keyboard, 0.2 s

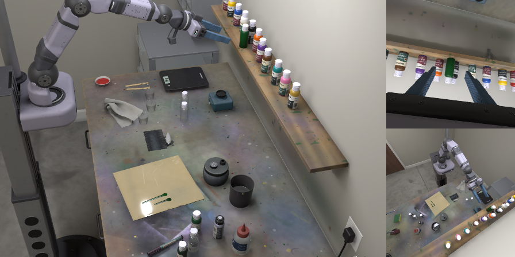R 143 975 1720, 84 45 30, -33 0 94, 80. Camera 1406, 2 65 76, 100 -3 0

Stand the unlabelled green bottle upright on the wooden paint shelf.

> a9 r3 s3
